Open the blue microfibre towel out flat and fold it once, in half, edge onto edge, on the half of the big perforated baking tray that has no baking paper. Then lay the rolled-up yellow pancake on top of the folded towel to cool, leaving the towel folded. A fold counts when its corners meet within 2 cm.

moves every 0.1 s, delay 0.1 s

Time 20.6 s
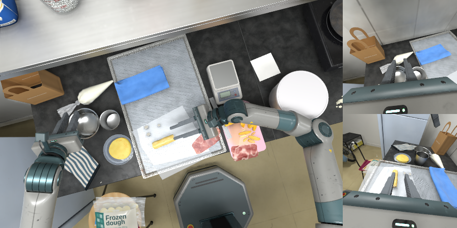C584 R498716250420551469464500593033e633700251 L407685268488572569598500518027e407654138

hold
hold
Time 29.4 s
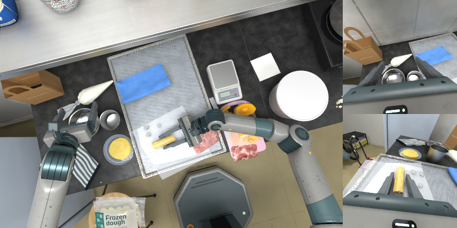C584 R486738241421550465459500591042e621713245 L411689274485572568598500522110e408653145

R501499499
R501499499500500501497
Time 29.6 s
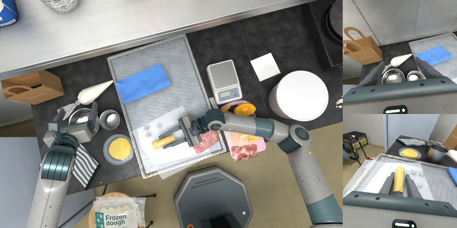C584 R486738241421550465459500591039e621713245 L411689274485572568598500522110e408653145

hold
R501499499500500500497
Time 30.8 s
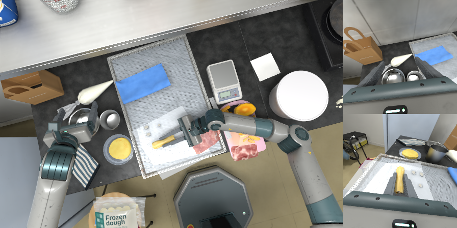C584 R485738241421550465459500591024e621713245 L411689274485572568598500522110e408653145

hold
hold
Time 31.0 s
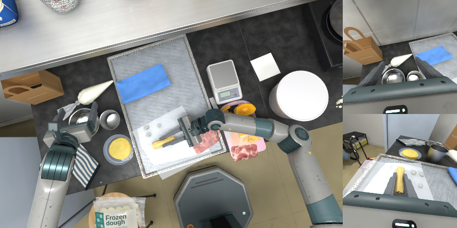C584 R485738241421550465459500591024e621713245 L411689274485572568598500522110e408653145

R501498499
R501493501
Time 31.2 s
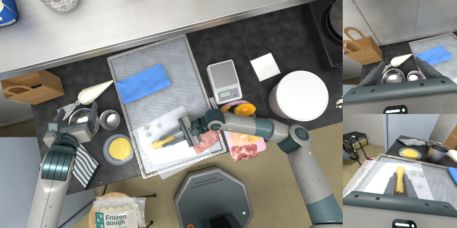C584 R485738241421550465459500591024e621713245 L411689274485572568598500522110e408653145

R500487503501501501500
R499478507501502501500
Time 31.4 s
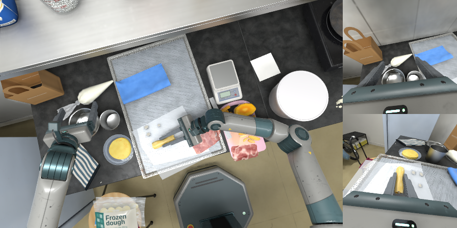C584 R485737241421550465459500591023e621713245 L411689274485572568598500522110e408653145

R499470509500503500500
R499464512500504500500
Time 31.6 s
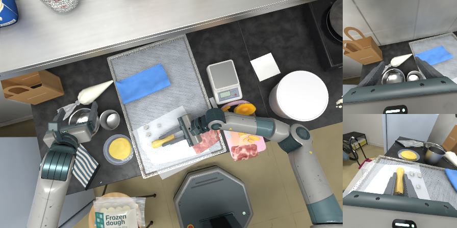C584 R485734242420550466460500592023e621712246 L411689274485572568598500522110e408653145

R498462512500504500500
R498467510500504500500
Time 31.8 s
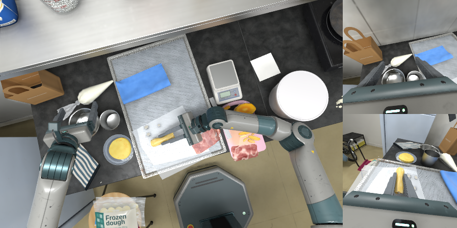C584 R485728244420550467462500593023e621709248 L411689274485572568598500522110e408653145

R499474507
R500484504
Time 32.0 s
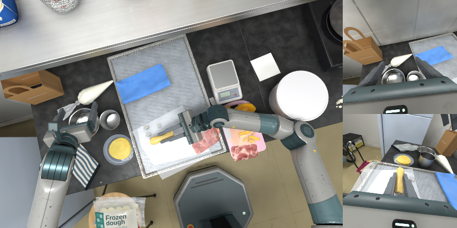C584 R484723246419550469464500593023e621705249 L411689274485572568598500522110e408653145

hold
R501496500
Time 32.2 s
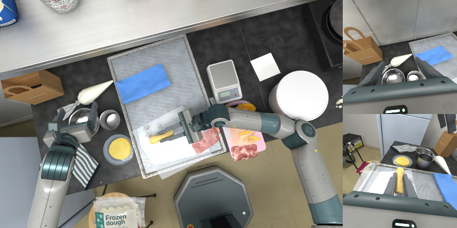C584 R484721247419550470465500594023e620703250 L411689274485572568598500522110e408653145

hold
hold
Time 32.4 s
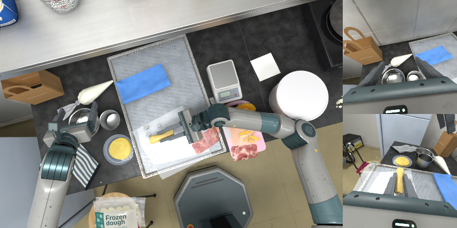C584 R484720247419550470465500594023e620703250 L411689274485572568598500522110e408653145

hold
R499499506500502501500
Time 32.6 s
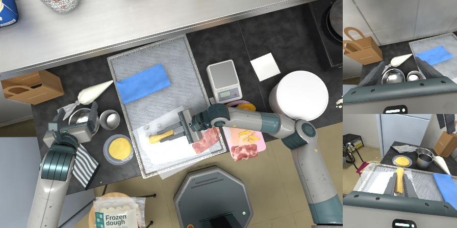C584 R484720247419550470465500594023e620703250 L411689274485572568598500522110e408653145

R497499514500504501500
R493500529500508500500
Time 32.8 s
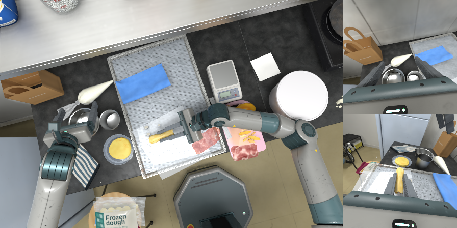C584 R484720248419550471466500594023e620703250 L411689274485572568598500522110e408653145

R489501542500512500500
R485501556500515500500
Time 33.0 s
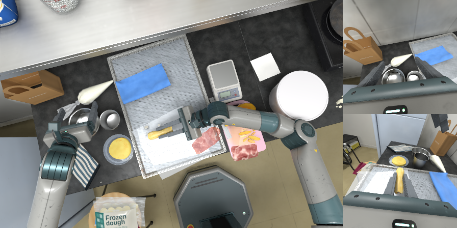C584 R482720253417550474470500595023e620703250 L411689274485572568598500522110e408653145

R481502567501518500500
R479502575501520500500
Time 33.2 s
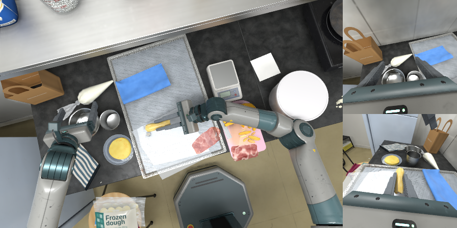C584 R479721262415550481478500598023e617702250 L411689274485572568598500522110e408653145

R478503579501522500500
R478504580500522500500
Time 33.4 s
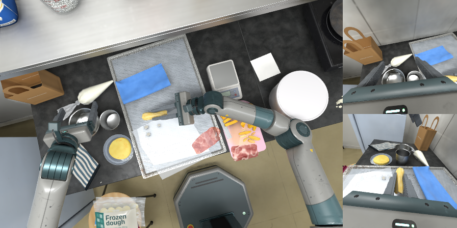C584 R474722277414550492491500600023e611699250 L411689274485572568598500522110e408653145

R478504579501522500500
R480504573501520500500
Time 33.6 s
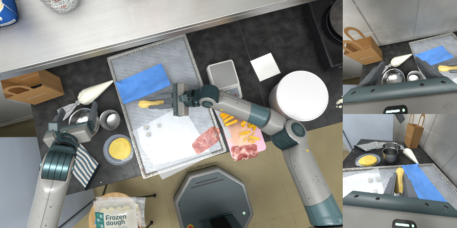C584 R471722287413550500500501600023e608698250 L411689274485572568598500522110e408653145

R482505564501518500500
R485505551501515501500
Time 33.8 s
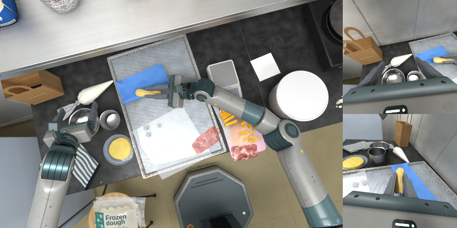C584 R467724298414550509510501599023e601696249 L411689274485572568598500522110e408653145

R488507537501511500500
R491510523
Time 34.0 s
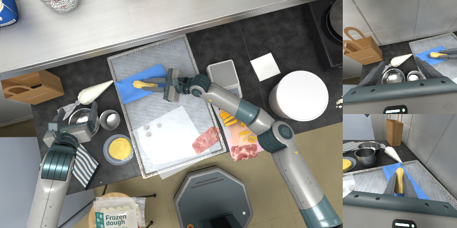C584 R464725308415550516519501598023e591693247 L411689274485572568598500522110e408653145

R494514512
R495519505
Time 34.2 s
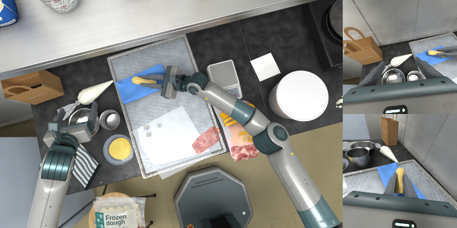C584 R463726310415550518521500598023e589693246 L411689274485572568598500522110e408653145

R496522501
R496520499
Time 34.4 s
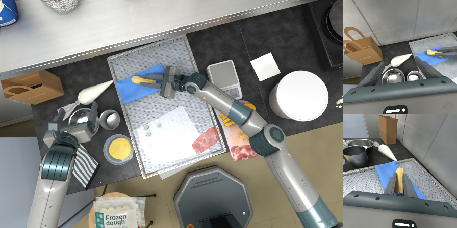C584 R462731311416550519522500598023e585694244 L411689274485572568598500522110e408653145

R498517499
R499510499
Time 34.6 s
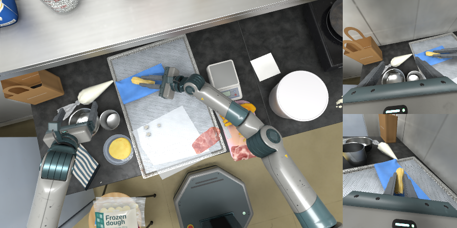C584 R461733311416550519522500598023e584695243 L411689274485572568598500522110e408653145

hold
hold
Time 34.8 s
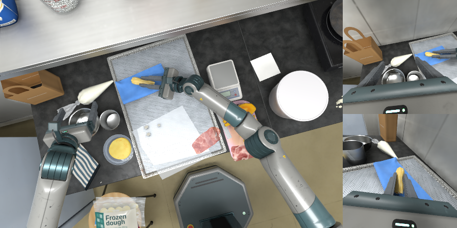C584 R460735311416550519522500598023e582696242 L411689274485572568598500522110e408653145

R502499498
hold
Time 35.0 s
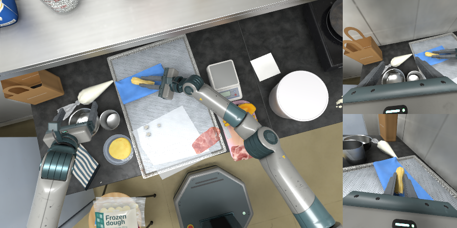C584 R460736311416550519522500598023e582696242 L411689274485572568598500522110e408653145

hold
hold
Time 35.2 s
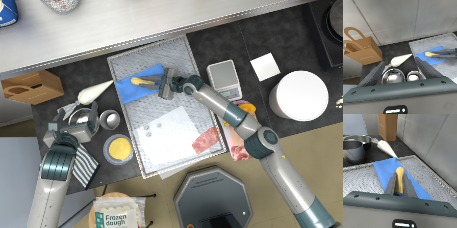C584 R460736311416550519522500598023e582696242 L411689274485572568598500522110e408653145

hold
hold
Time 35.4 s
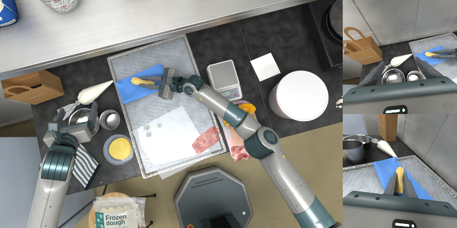C584 R460736311416550519522500598023e582696242 L411689274485572568598500522110e408653145

R503497497
hold
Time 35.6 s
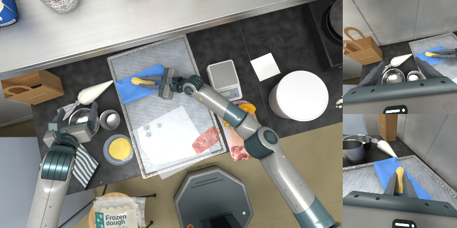C584 R460736311416550519522500598023e582696242 L411689274485572568598500522110e408653145

hold
hold
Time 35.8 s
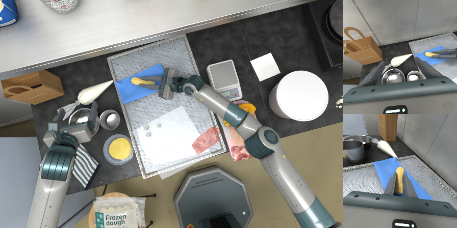C584 R461735311416550519522500598023e583696242 L411689274485572568598500522110e408653145

hold
R502498498500500501529
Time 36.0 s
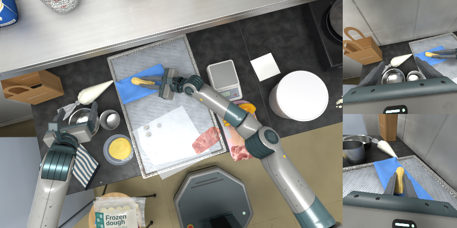C584 R461735311416550519522500598023e583696242 L411689274485572568598500522110e408653145

hold
hold
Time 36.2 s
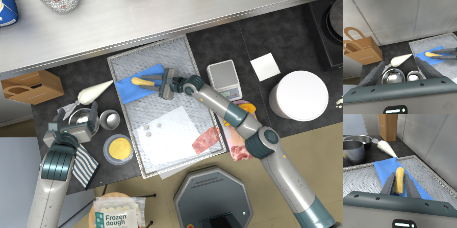C584 R461735311415550519522500598052e583696242 L411689274485572568598500522110e408653145

hold
hold
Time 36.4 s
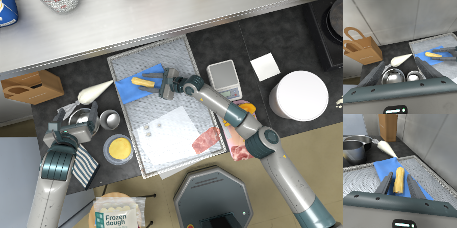C584 R461735311415550519522500598052e583696242 L411689274485572568598500522110e408653145

hold
R503496498
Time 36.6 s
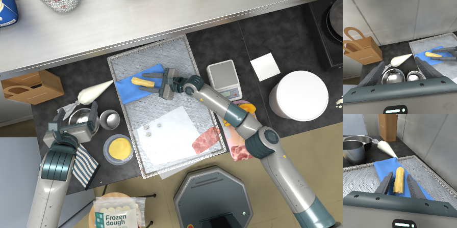C584 R461735311415550519522500598052e583696242 L411689274485572568598500522110e408653145

R505492498
R509484497
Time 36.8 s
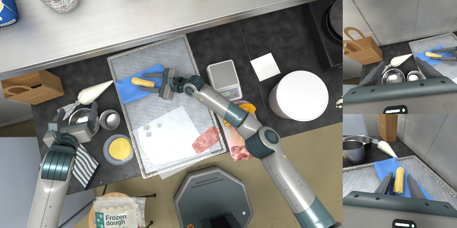C584 R461735311415550519522500598052e584696243 L411689274485572568598500522110e408653145

R513476496
R517470495
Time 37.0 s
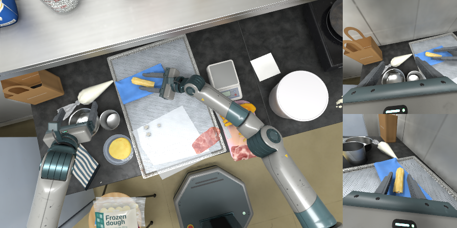C584 R462733311415550519522500598052e585696243 L411689274485572568598500522110e408653145

R520467493
R524464490500501500500
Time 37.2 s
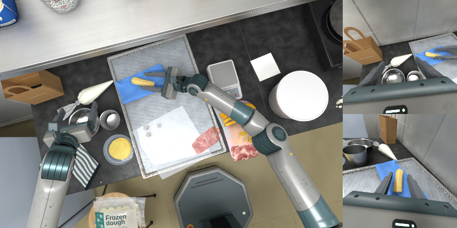C584 R465727310415550519522500597052e592694247 L411689274485572568598500522110e408653145

R530462485500503500500
R537459479500505500500
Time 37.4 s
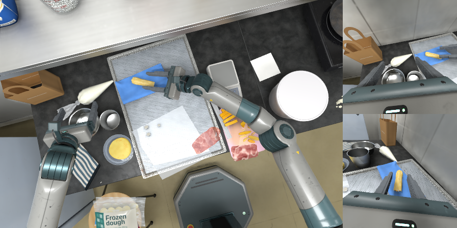C584 R469721309416550521524500597052e599692250 L411689274485572568598500522110e408653145

R543456472500508500500
R547455466499510500500
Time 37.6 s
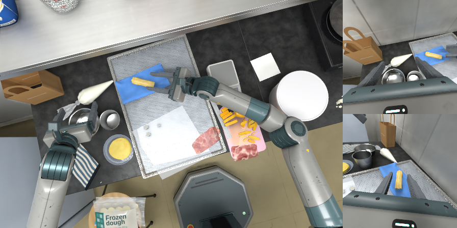C584 R476715305417550524528499596052e609689253 L411689274485572568598500522110e408653145

R549455463499512500500
R545460466499511500500
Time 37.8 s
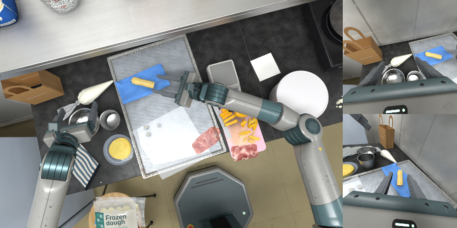C584 R481709301418550528532499595052e614687254 L411689274485572568598500522110e408653145

R537467472500510500500
R526477480500507500500
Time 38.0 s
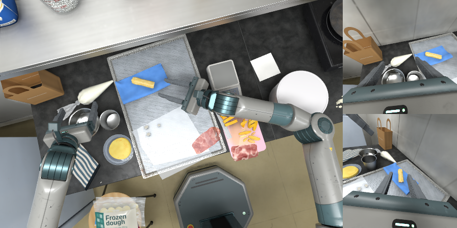C584 R490702295420550534539500592052e625685255 L411689274485572568598500522110e408653145

R515486488
hold
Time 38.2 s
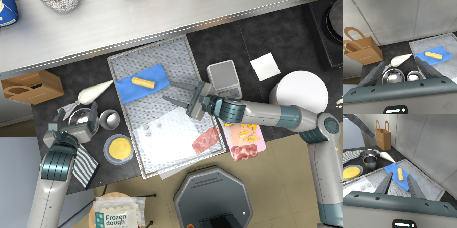C584 R492700293421550537542499591052e627684255 L411689274485572568598500522110e408653145

hold
hold
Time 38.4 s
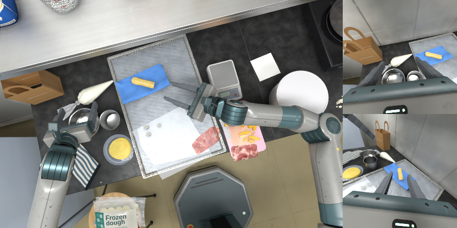C584 R493699293422550537543500590052e628684255 L411689274485572568598500522110e408653145

hold
hold
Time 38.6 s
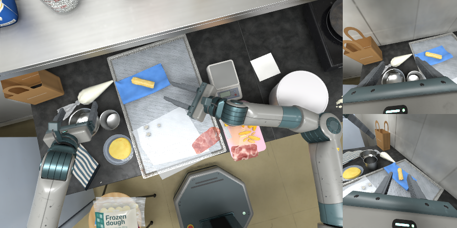C584 R493699292422550537543500590052e628684255 L411689274485572568598500522110e408653145

hold
R501500499
